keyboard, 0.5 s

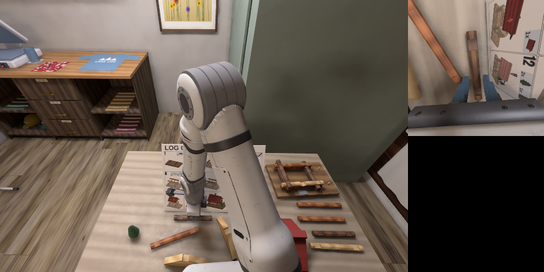R -34 744 363, 1 100 0, 3 0 100, 27. Base. Head -4 42. Camera 793, 0 66 75, 100 0 0

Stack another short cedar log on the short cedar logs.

> a3 f2
